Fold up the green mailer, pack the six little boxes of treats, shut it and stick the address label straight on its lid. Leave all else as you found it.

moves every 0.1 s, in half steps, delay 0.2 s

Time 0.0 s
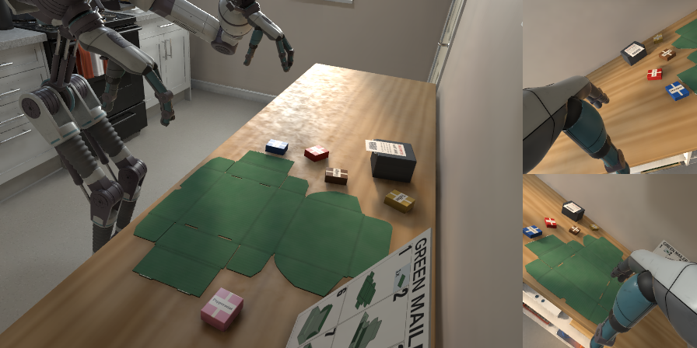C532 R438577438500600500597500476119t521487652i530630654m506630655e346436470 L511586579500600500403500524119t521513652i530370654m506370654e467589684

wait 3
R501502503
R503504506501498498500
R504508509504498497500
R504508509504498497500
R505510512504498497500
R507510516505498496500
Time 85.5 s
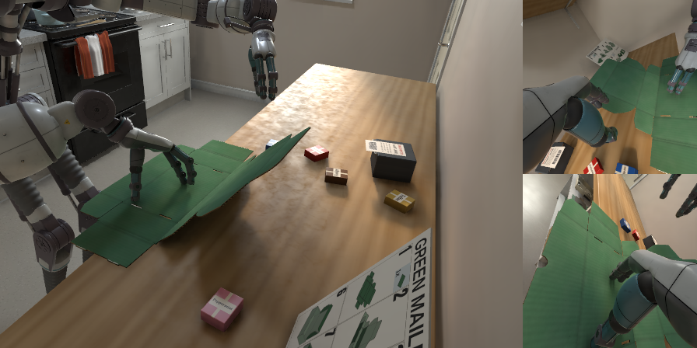C532 R445633450523594473579498562119t522486652i530622655m506630655e322604384 L505587511505598479478521595064t522455653i530370654m506370654e449557647

hold
Ri502495501
hold
Ri501494502
Ri501493502
Ri501495501
hold
Ri502496501
hold
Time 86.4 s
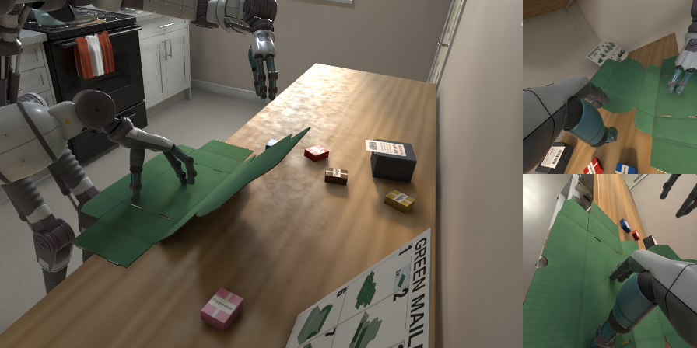C532 R445633450523594473579498562119t522486652i530622656m506630655e323604384 L505587511505598479478521595064t522455653i530370654m506370654e449557647

hold
hold
Ri501496501
hold
Ri502497500
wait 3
Ri501495501
Ri501494502
hold
Ri501493502
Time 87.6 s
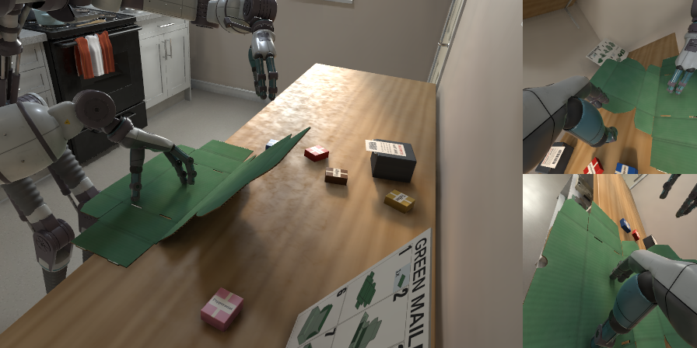C532 R445633450523594473579498562119t522486652i530622655m506630655e323604384 L505587511505598479478521595064t522455653i530370654m506370654e449557647

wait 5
Ri502494501
Ri502495501
hold
hold
hold
hold
Ri501494501
hold
hold
Ri501493502
Ri501492502
Ri502493502
Ri502494501
hold
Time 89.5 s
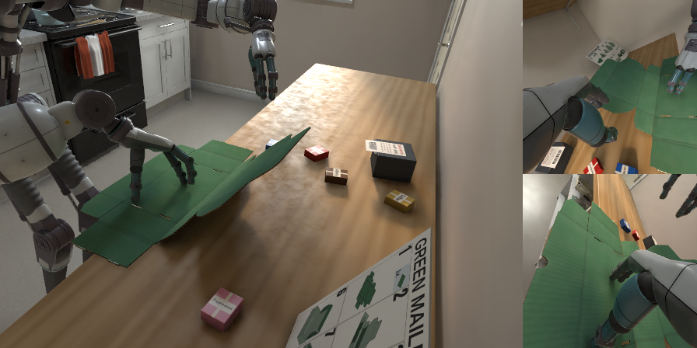C532 R445633450523594473579498562119t522486652i530621656m506630655e323604384 L505587511505598479478521595064t522455653i530370654m506370654e449557647

Ri502495501
hold
hold
Ri501495501
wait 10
Ri502495501
hold
hold
hold
Ri502494501
hold
Ri501493502
Ri501494502
Ri501493502
Ri501494501
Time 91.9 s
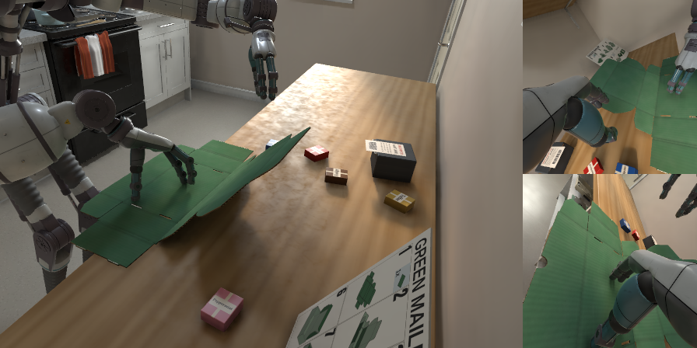C532 R445633450523594473579498562119t522486652i530621656m506630655e323604384 L505587511505598479478521595064t522455653i530370654m506370654e449557647

Ri502495501
Ri502496501
hold
Ri502497500
hold
Ri502497500
hold
Ri501496501
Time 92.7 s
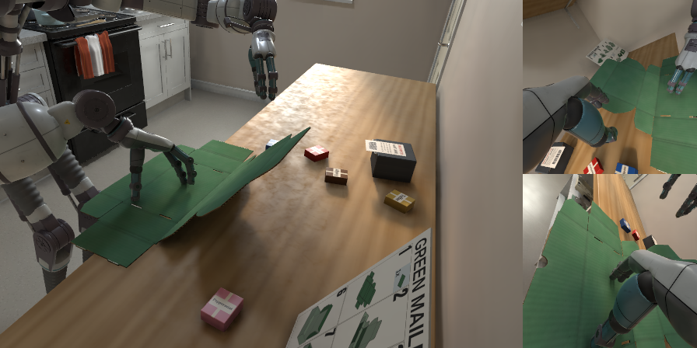C532 R445633450523594473579498562119t522486652i530622655m506630655e323604384 L505587511505598479478521595064t522455653i530370654m506370654e449557647

Ri501495502
Ri501494502
Ri501493502
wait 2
Ri502495501
hold
Ri502496501
Ri502496501
Ri502497501
hold
Ri501497500
Ri501498500
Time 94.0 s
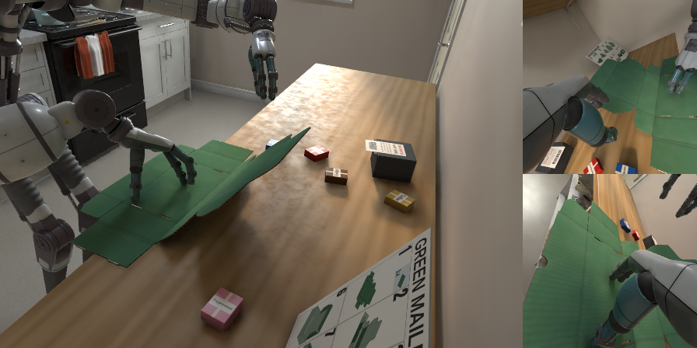C532 R445633450523594473579498562119t522486652i530622656m506630655e322604384 L505587511505598479478521595064t522455653i530370654m506370654e449557647

hold
Ri502497501
Ri502496501
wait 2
R496492475498494508500 L523522508491508504500
R492476448500490512500i501496501 L542542514482516508500
R492470432505488512500i500502500 L551554515478518511500
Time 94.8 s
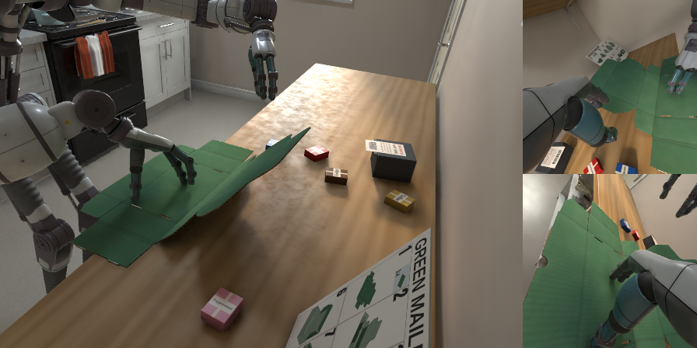C532 R445633450523594474578499562119t522486652i530622655m506630655e322603383 L505587511504598478479522595064t522455653i530370654m506370654e449559647

R489476428505488512500i499509498 L552554508478518511500
R483484427506488510500i499509498 L551556498478518511500e508554461
R483488427506488510500i499506498 L548556492478516511500
R483490427508488511500i500503499 L545554484478516511500
R485492428508488511500 L544556478478518511500
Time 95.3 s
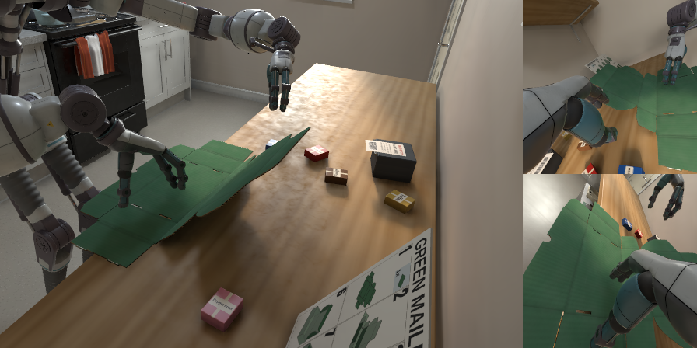C532 R441627430516597480570504572119t522486652i530628654m506630655e315588373 L520602512489590458493542591064t522455653i530370654m506370654e450573639

R486494426506488510500i500503499 L544556474478518511500
R484496425506488510500 L542556469478516511500
R483498427506488510500 L540554465479516509500
R483500427506488510500 L536552460481516510500e531520382
R487502433507490508500 L533546461482516508500
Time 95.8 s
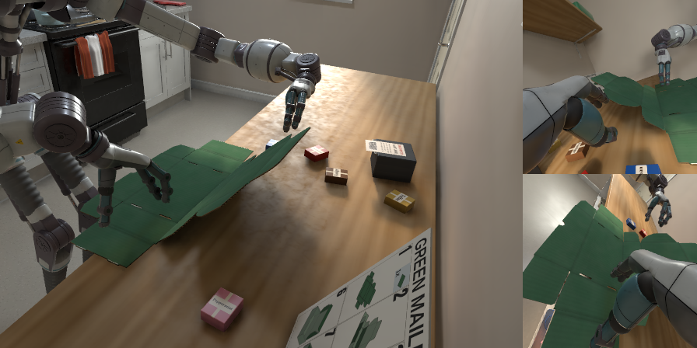C532 R437626413510599486561505579119t522486652i530629654m506630655e310578368 L529614505474578444501559581064t522455653i530370654m506370654e455587614

R488504439505490507500 L530542462484516507500
R485508439504490509500 L515530460490512506500
R486508435504490509500 L495510456496506503500
R486514435506488510500 L480500457
R486522438506488510500 L475494459
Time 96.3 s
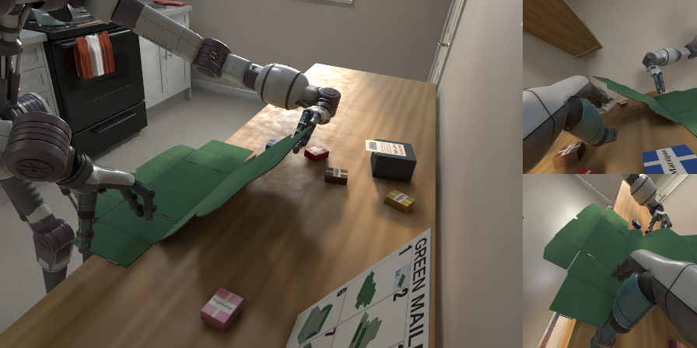C532 R432627394503600493552504586119t522486652i530629654m506630655e309575367 L535624493460566436506571570064t522455653i530370654m506370654e461588586

R491526454502490508500 L475496459e494514511
R496522477500496504500 L477498458
R500516496 L483500468
R500510500 L493496484
R499512502
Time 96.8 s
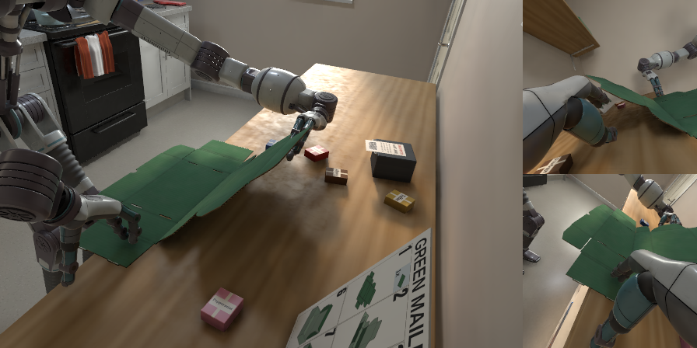C532 R430632384498600497545504589119t522486652i530629654m506630655e312577368 L529623483461567437506570571064t522455653i530370654m506370654e460591587

R501512503 L500500500
R502514501
hold
hold
hold
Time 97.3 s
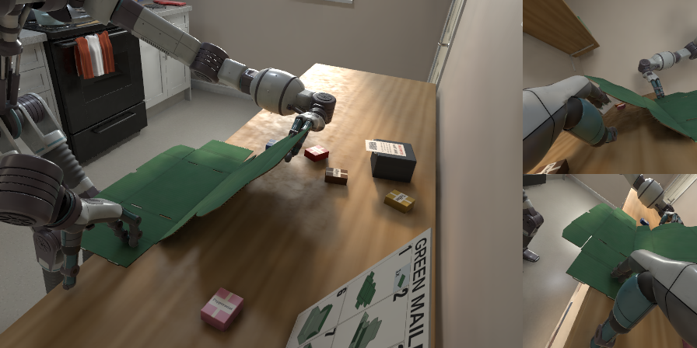C532 R430633384500600497545503589119t522486652i530629654m506629654e312578368 L528623482461567437506571571064t522455653i530370654m506370654e460591587

hold
hold
Rm499502501
L503500499
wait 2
Rm499503500
hold
L493488505503500499500
L474462513506504497500
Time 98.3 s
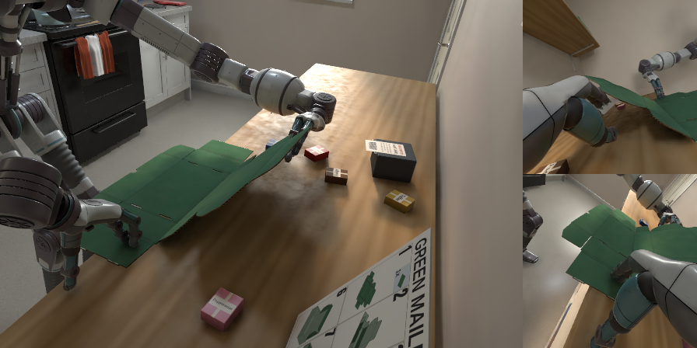C532 R430633384500600498545502589119t522486652i530629654m506630654e312578368 L528623482461567437506571571064t522455653i530370654m506370654e460591587

R499510502 L462446520511508492500
L461444522515508490500i501500500e502472567
Rm499503501 L459450521515508490500i501502501
L459454521514510492500i501505502
L454460521514510492500i500506502
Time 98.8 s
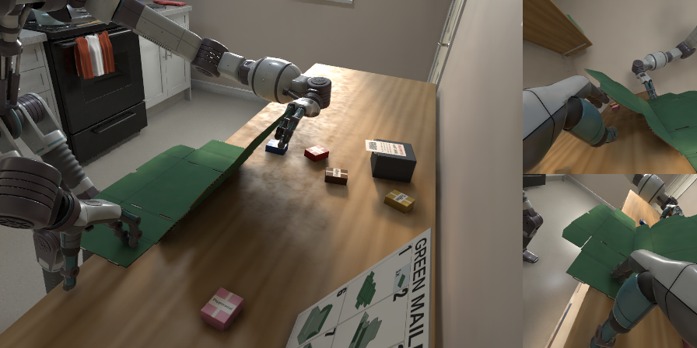C532 R430633384500600498546502589119t522486652i530629654m506630654e312578368 L521612487463575445514563576064t522455653i530371654m506370654e459587602

L454462521515510490500i500504501e503468549
Rm499503500 L453466524515510490500i499497499
L451470523515508490500i499488496
L449474522515508490500i499487495
L449478522515510490500i500487495
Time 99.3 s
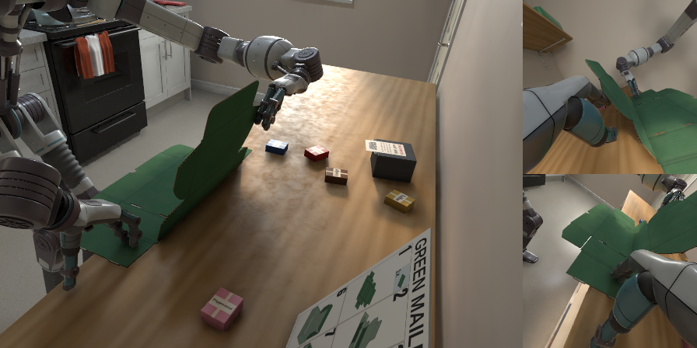C532 R430633384500600498546502589119t522486652i530629654m505632654e312578368 L508602494467585459526550583061t522455653i530376655m506370654e459579616

L447484521515508490500i501489495e498470538
Rm500499501 L443488517516506488500i502493497
Rm500498501 L440492513516504488500i503502501
L440498510517502489500i503506503
Rm501497501 L442508502517502489500
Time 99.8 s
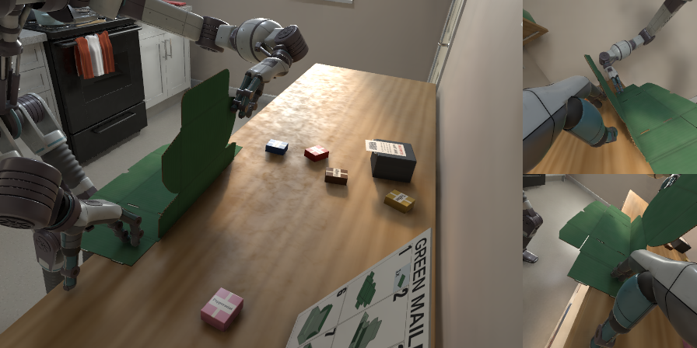C532 R430633384500600498546502589119t522486652i530629654m505633654e312578368 L492598500476594475537532587067t521455653i530364651m506370654e458572626

L444520490516504488500
Rm501496501 L458522489511504492500
Rm501496501 L480512491505502496500e502492501
Rm501495501
hold
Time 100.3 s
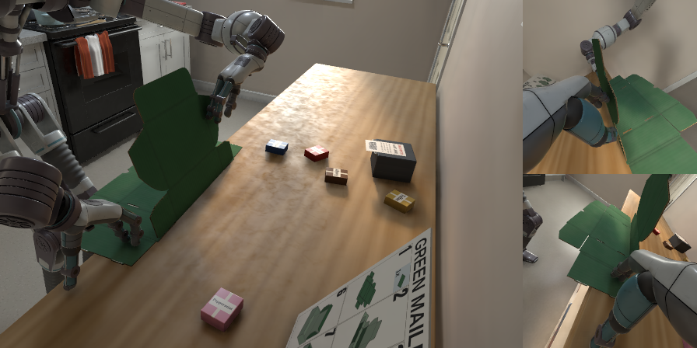C532 R430633384500600498546502589119t521486652i530629654m506633654e312578368 L480601500484598487540518590065t521455653i532369653m506370654e457570629

Rm500494502
hold
hold
Rm501494501 L498502499
hold
Rm501493501
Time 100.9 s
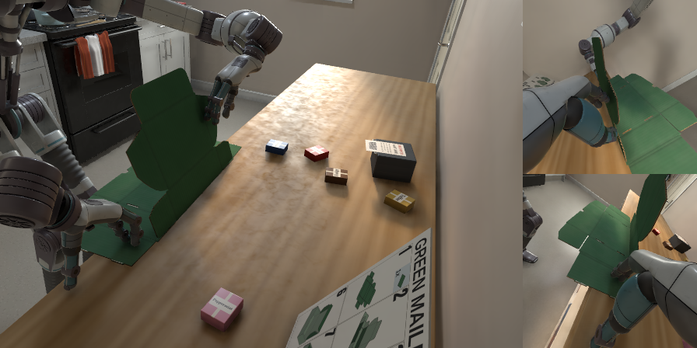C532 R430633385500600498546502589119t521486652i530629654m506632654e312578368 L480601500484598487540519590065t521455653i532369653m506370654e457569629

hold
hold
Rm501493502 L479480484507490504500
R496512498 L459460466515482506500
R496514498m500493502 L458460447521488500500
R497516496 L469474435523498492500
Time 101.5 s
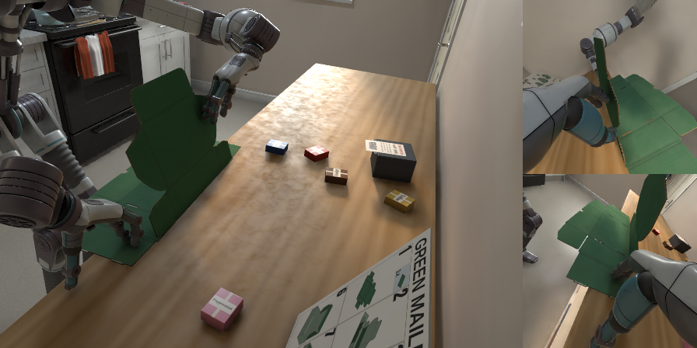C532 R431633385500600498546502589119t521486652i530629654m506631654e312578368 L476597497483598491534515593065t521455653i532369653m506370654e459567628

Rm501493502 L473488428517504494500
L474494431512504495500e531486428
L468500437
Rm500492502 L463502439500500496500
L456508439498500495500
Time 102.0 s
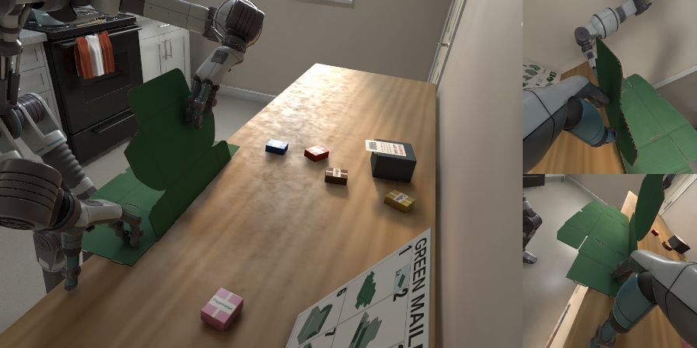C532 R431634385501600499546501589119t521486652i530629654m507631654e312578368 L468593480487599505534500594065t521455653i532369653m506370654e467563609

L451512443497500494500
L448522462495500493500e501508482
Rm500492502 L447532484495500488500
L456538501496500486500
Rm499491501 L467544507498500487500
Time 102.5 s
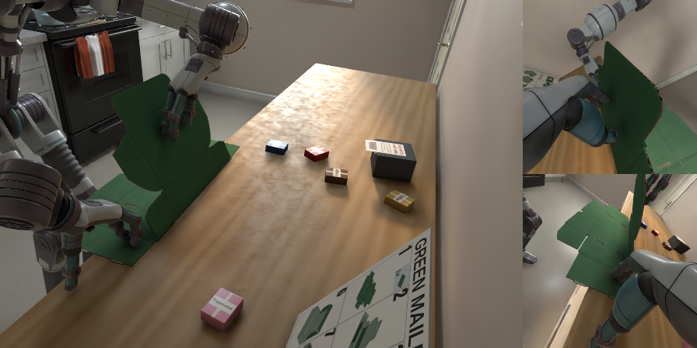C532 R431634385501600499546501589119t521486652i530629654m507631654e312578368 L455598469494600502534500594065t521455653i532369653m506370654e469565601

L481548506500502491500
L488552500505502496500
Rm500492502 L496552498505500498500
L499546497
L501530498503500499500
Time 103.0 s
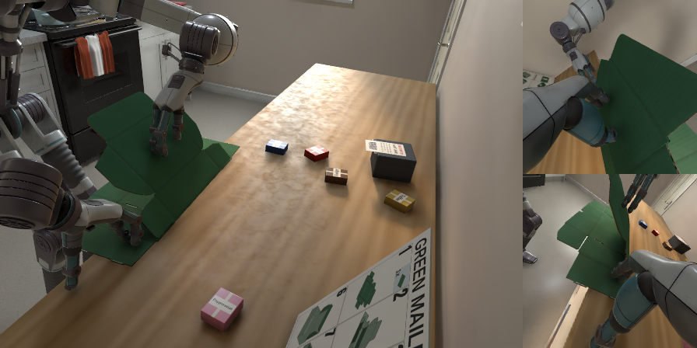C532 R431634385501600499545501589119t521486652i530629654m506630654e312578368 L450610470501600503534496594065t521455653i532368653m506370654e466570603

hold
hold
hold
L503504499
hold
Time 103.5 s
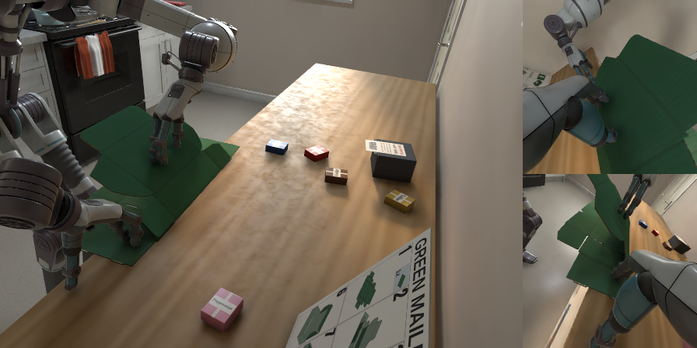C532 R430634385501600499545501589119t521486652i530629654m506631654e312578368 L449614470501600504534496594066t521455653i532367652m506370654e466572603

hold
hold
Rm500491503 L505516496504500497500
L506530494506498497500
L508536493508498498500
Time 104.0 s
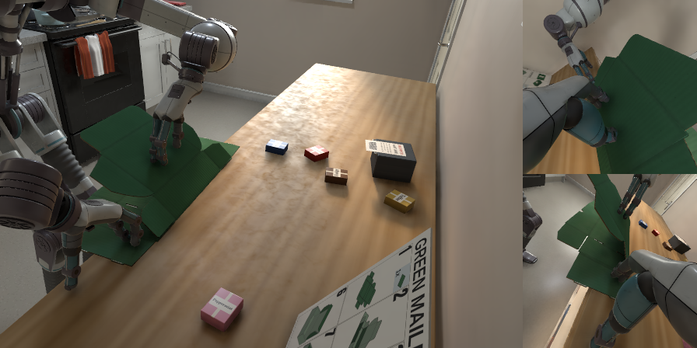C532 R430634385501600499545501589119t521486652i530629654m506631654e312578368 L450615470502600504534496594066t521455653i532367652m506370654e466572603

R497516496 L512536495e502502488
L509534496505500498500
L507534499m499500501
Rm501491501 L505534498m497501502
L504534500m494501503
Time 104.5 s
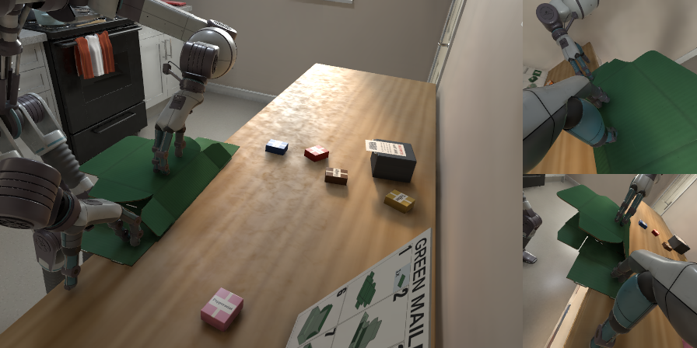C532 R430633385501600499546501589119t521486652i530629654m505630655e312578368 L451621469502600505534495594065t521455653i533368653m508370653e465574602

L502538501m493502503
L502536501m492503503
Rm502492501 L506536501
hold
Lm497501503
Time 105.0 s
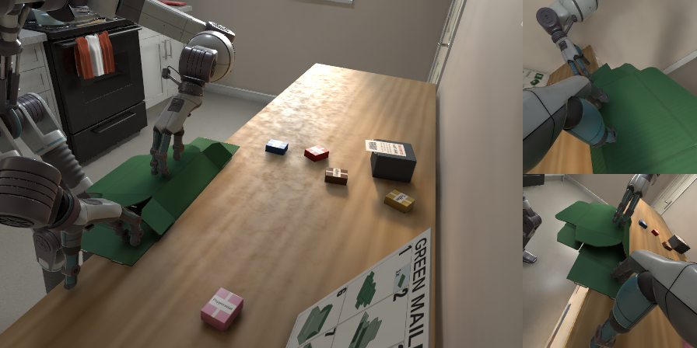C532 R430633385501600498546501589119t521486652i530629654m505630654e312578368 L449623469503600501535498594064t521455653i533369653m504371654e464576604

Rm503492502 Lm498500503
L511530497m500499502
Lm501497501
Rm502493502 Lm500496501
Rm502493502 Lm499494500
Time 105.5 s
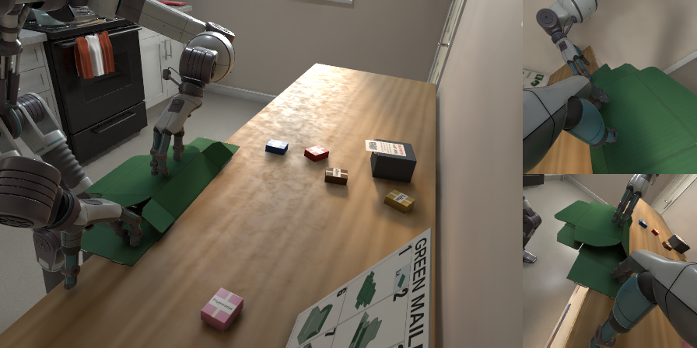C532 R430633385501600498546501589119t521486652i530629654m506630654e312578368 L450623469503600500535499594064t521455653i533369653m507371655e464577604

Lm496493500
Lm494493500
Lm491493500
Lm490494500
Lm490495500
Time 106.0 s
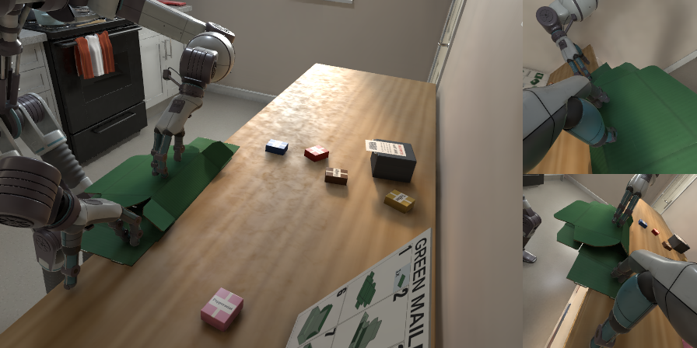C532 R430633385501600498546501589119t521486652i530629654m506630655e312578368 L450624470502600501534498594065t521455653i533369653m507369654e464577604

Rm501496501 Lm496503502
Rm501497501 Lm502508504
Rm501498501 Lm506512504
Lm509513504
Rm500499501 Lm509516503
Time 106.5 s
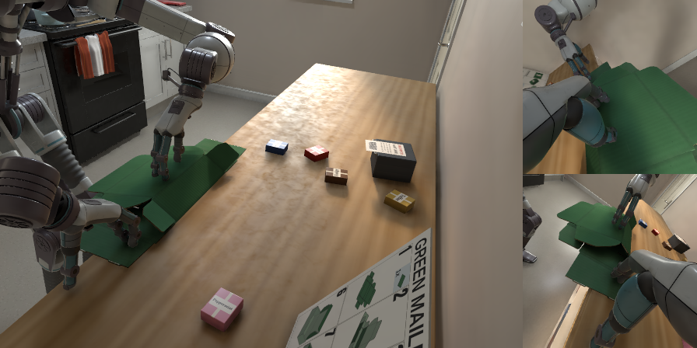C532 R430633385501600498546501589119t521486652i530629654m507627655e311578368 L450624469503600502534497594067t521455653i533369653m503366654e464577603

Rm500499501 Lm508518502
Rm499500501 Lm505518502
Lm499517501
Lm493513502
Rm500500501 Lm491511502
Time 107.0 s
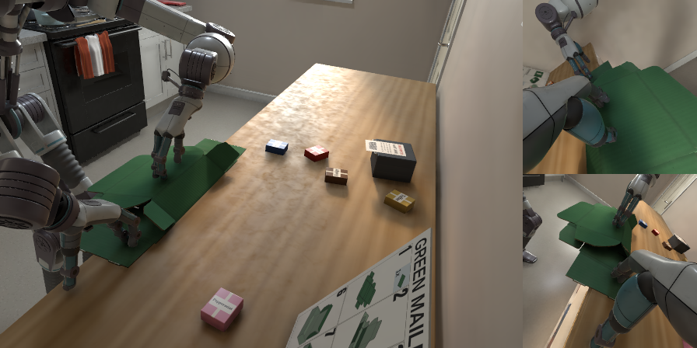C532 R430633384501600498546501589119t521486652i530629654m507628655e311578368 L450624468503600502533497594064t521455653i533369653m512373654e464577603

Rm500501501 Lm491507503
Rm500501501 Lm491504503
Lm492500502
Rm499501501 L512512502m492497501
Rm499502501 L516484500509496500500m496492500
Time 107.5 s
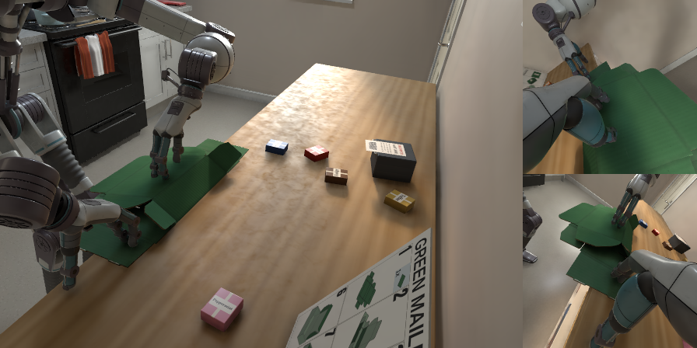C532 R430633385501600498546501589119t521486652i530629654m506629655e311578368 L449624469503600503535496594063t521455653i533369653m503375655e464577603

L516456500506496501500m502489499
L510442508m509488497
Rm499502500 L502444522501498503500m510493496e507466520
L506448535496500503500i500502501m506502499
L515448547494500503500i501503501m499507501
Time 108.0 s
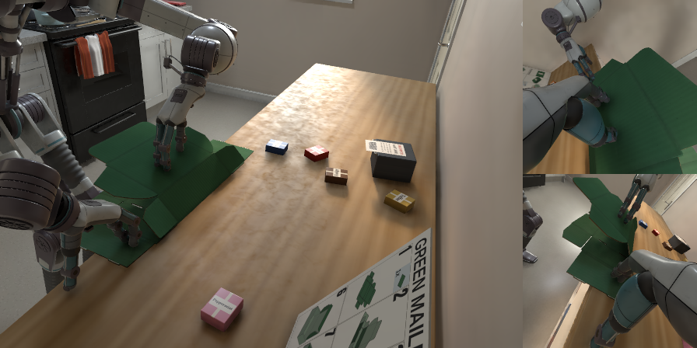C532 R430634384501600499545501589119t521486652i530629654m506630654e311578368 L451612472502600504533496594069t521455653i532369653m509361652e466571605

Rm498501501 L527450554495500509500m497507502
L539452558499500513500
L551454557502500517500m499502501
L561460554502500517500
L570474552498498517500
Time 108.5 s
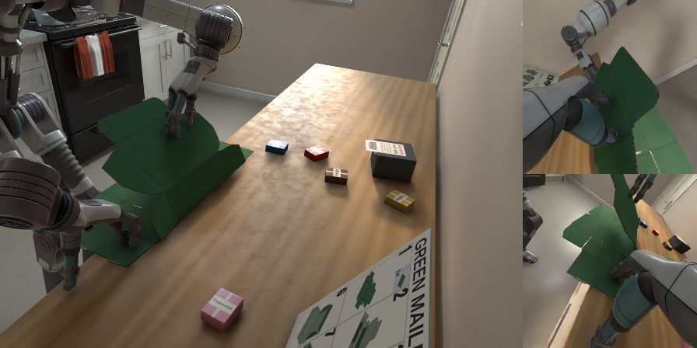C532 R430633384500600498545501589119t521486652i530629654m506630654e311578368 L458599486494600501533501594062t521455653i533375655m506369654e463565619

Rm499502501 L575488550492498514500e483494543
L574498552484498512500
L572504551478496511500
Rm498502500 L570512548473496512500
L571516537472494514500
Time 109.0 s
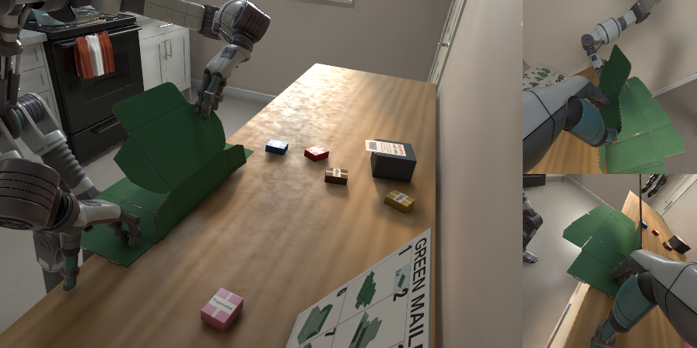C532 R430633384501600498545501589119t521486652i530629654m506630655e311578368 L476595500482598489531516594062t521454653i533375655m506369655e458565631

Rm498503500 L572522519472494517500
L571526503473494515500e490538490
L569532495474494513500
L568532489474494513500
L561538485477496513500
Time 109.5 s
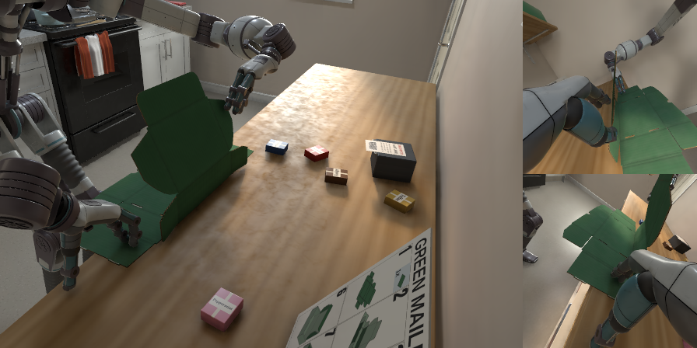C532 R430633384500600498545501589119t521486652i530629654m506630654e311578368 L494599503471588464522543587062t521455653i533375655m506370655e453575633

L558538482480496512500e505538457
L554538482484496507500
L548536483488496505500
L529522489
L509510496
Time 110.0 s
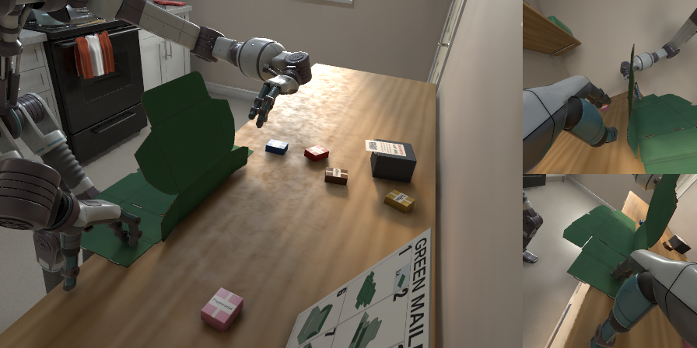C532 R430634384500600498545501589119t521486652i530629654m506630654e311578368 L508607499464577448514560579062t521455653i533375655m506370655e454585621

hold
hold
hold
Rm499503501
L505504498
hold
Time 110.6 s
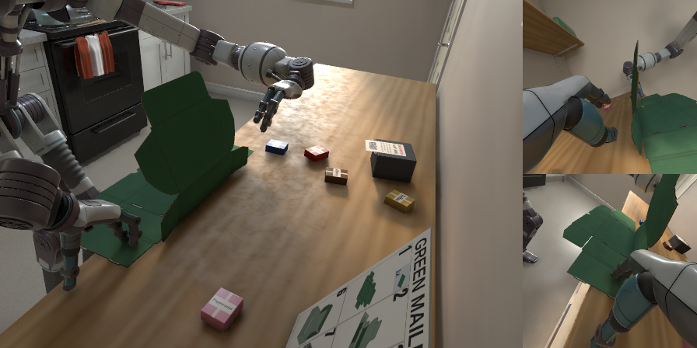C532 R430634384500600498545501589119t521486652i530629654m506630654e311578368 L509608499464577447514560578062t521455653i533374655m506370655e454586620

hold
R502512505 L503504499
R502496522494500503500 L507514513507504492500
R502480538493500501500e496486495 L510528524513506484500i500497499
R508472552495500497500 L509536521517506482500
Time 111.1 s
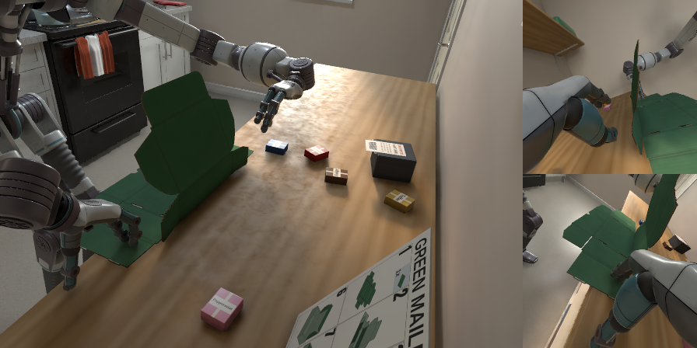C532 R430633387500600497545502589119t521486652i530629654m505632655e311578368 L511611500467580450518557580062t521455653i533374655m506370655e454585620

R510472560498500495500m501498499 L501542514517508482500
R510486565498500495500 L496546503517508482500
R515490563498500495500 L494546490518508480500e508488493
R518494562501500494500 L491546484518508480500
R520496563501500494500 L492546482517508482500
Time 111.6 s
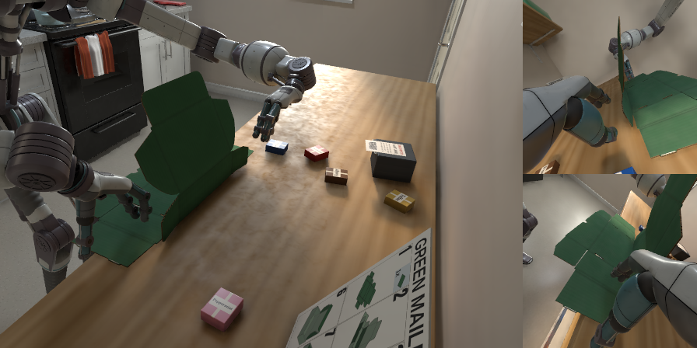C532 R434627403505600495545503589119t521486652i530629654m506631654e312578368 L511623502479591465532540586063t521455653i533373655m506370655e456582620

R520500563499500493500 L490546481517506482500
R522500564499498493500 L489538478515506481500
R521502562501498494500 L493522487511504488500
R521504562501500494500 L497508496
R525508562499500493500e525522512 L499502502500500500500
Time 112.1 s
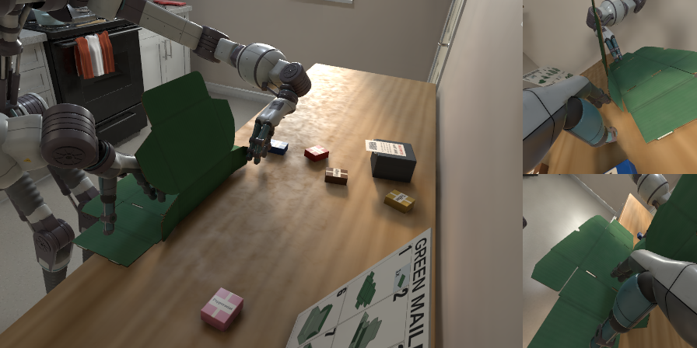C532 R440627420511599494545500589119t521486652i530629654m506631654e317584371 L510632498490597478541524588063t521455653i533373655m506370655e458581616

R528512561499500493500 L499502502
R530520553499500493500
R530528541501500494500
R520524522
R507516508
